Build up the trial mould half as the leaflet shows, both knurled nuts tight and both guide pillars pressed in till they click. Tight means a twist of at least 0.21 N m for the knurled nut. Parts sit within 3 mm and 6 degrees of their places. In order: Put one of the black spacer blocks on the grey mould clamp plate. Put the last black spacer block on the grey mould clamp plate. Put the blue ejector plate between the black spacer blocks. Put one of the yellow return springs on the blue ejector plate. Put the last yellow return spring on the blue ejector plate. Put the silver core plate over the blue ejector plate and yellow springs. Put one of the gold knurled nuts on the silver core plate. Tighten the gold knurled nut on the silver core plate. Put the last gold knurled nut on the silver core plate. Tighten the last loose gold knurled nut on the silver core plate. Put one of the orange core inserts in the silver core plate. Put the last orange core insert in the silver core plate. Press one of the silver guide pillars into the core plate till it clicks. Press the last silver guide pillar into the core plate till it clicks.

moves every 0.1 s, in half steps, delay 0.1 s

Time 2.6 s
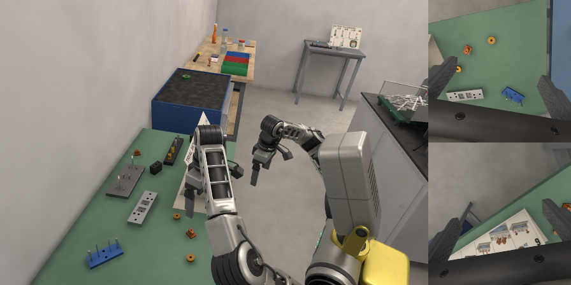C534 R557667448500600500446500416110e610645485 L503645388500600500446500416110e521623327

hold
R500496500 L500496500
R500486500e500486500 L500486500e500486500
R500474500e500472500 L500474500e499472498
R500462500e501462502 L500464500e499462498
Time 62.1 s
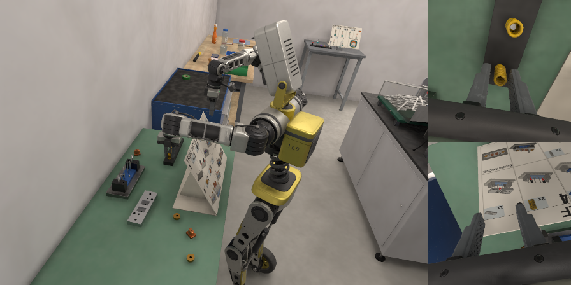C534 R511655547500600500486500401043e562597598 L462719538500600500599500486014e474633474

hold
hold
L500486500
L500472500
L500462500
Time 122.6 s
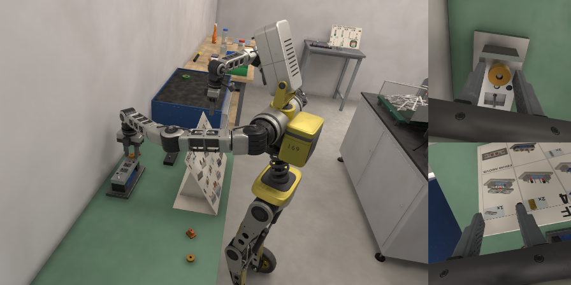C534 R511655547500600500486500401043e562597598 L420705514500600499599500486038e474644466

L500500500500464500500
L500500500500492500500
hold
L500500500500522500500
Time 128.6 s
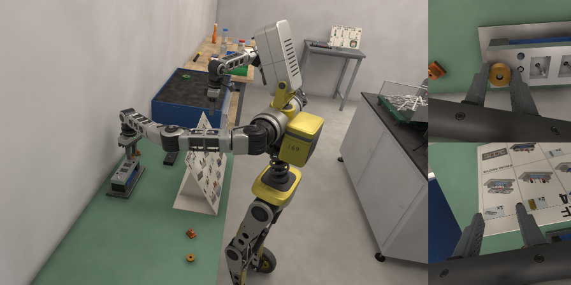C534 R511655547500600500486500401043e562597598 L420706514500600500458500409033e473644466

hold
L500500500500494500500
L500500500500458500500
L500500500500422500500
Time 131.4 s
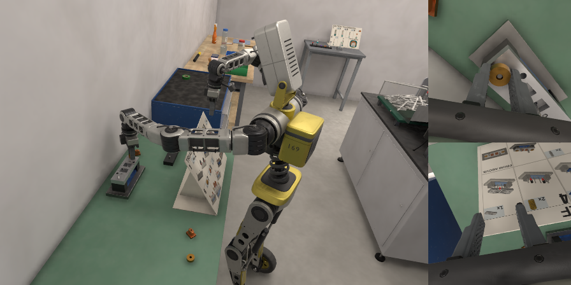C534 R511655547500600500486500401043e562597598 L420706514500600500537500407026e474644466

L500498500500598500500
L500498500500592500500
L500498500500558500500
hold
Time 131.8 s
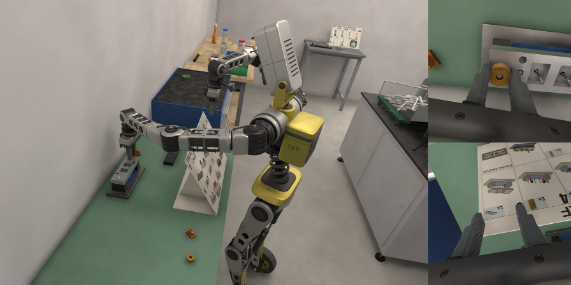C534 R511655547500600500486500401043e562597598 L420706514500600500467500406026e473644465

hold
L500498500500500500500
L500498500500500500514
L500498500500500500512
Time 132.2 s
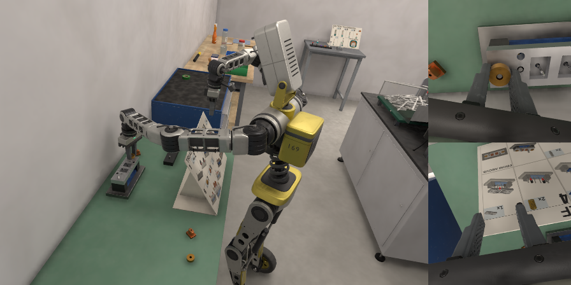C534 R511655547500600500486500401043e562597598 L420706514500600500458500409026e473644465

hold
hold
L500502500500494500500
L500502500500460500500
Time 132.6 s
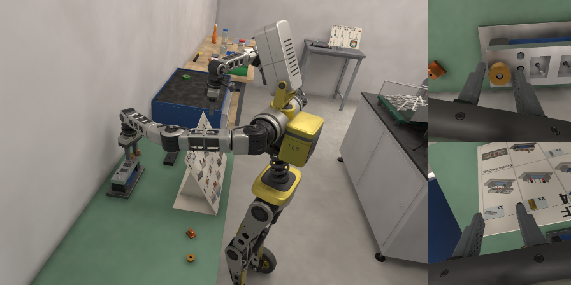C534 R511655547500600500486500401043e562597598 L420705514499600500459500409038e473644465

L502500499500422500500
L502500499500404500500
L500500500500402500500
L500502500502402499500
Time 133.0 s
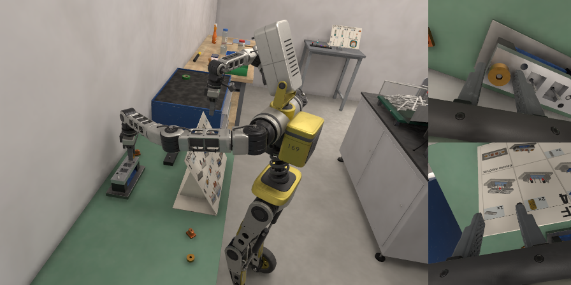C534 R511655547500600500486500401043e562597598 L420705514499600500514500401038e473644465

L501502502502402499500
L500500500500400500500
L500500500500400500500
L500500500500402500500
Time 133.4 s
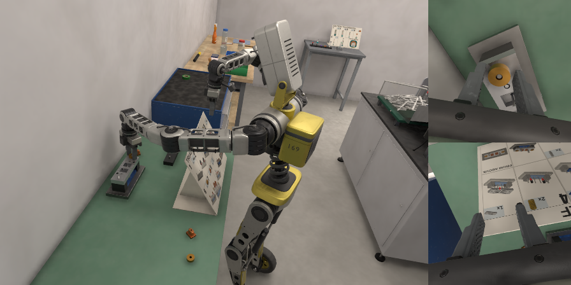C534 R511655547500600500486500401043e562597598 L420706514500600500577500437038e474644465

L500500500500402500500
L500500500500402500500
L500500500500408500462
L500500500500442500500
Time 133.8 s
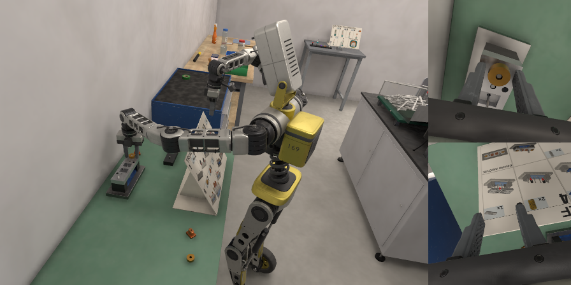C534 R511655547500600500486500401043e562597598 L420706514500600500600500504035e474645465

hold
hold
L502500499500506500500
L502500499500542500500
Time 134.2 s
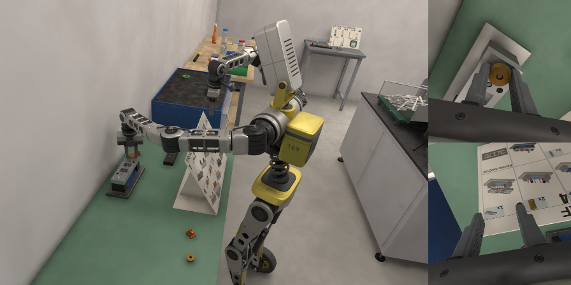C534 R511655547500600500486500401043e562597598 L420706514500600500598500521028e474645465

L502500499500578500500
L502500499500596500500
L502500499500600500500
L502500499500600500500
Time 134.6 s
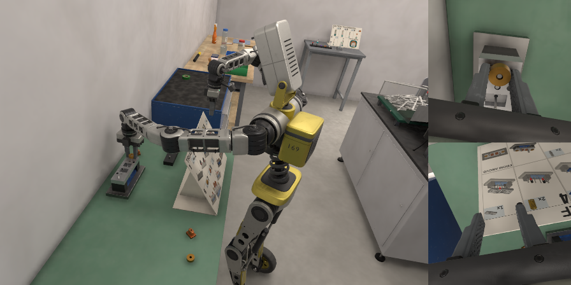C534 R511655547500600500486500401043e562597598 L420706514500600500594500466028e474644465

L502500499500600500500
L502500499500602500500
L502500499500602500500
L502500499500600500500
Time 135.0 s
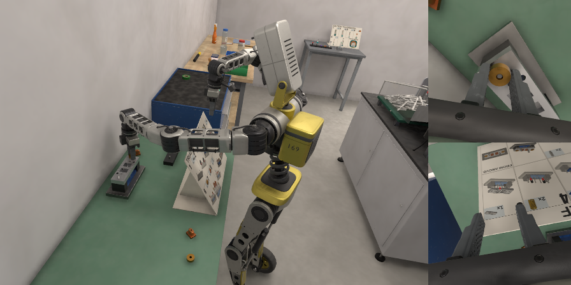C534 R511655547500600500486500401043e562597598 L420706514500600500546500411028e474644465

L502500499500600500500
L500500500500600500500
L500500500500594500500
L500500500500560500500
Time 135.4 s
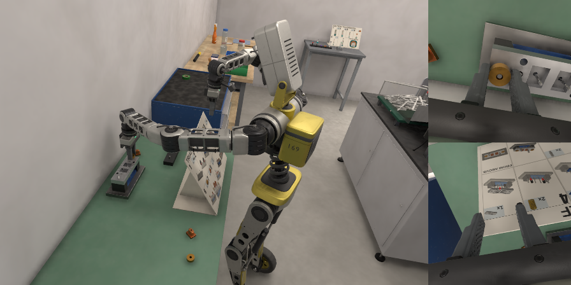C534 R511655547500600500486500401043e562597598 L420706514500600500475500403028e474644466

hold
hold
hold
L500500500500500500515
L500500500500500500510
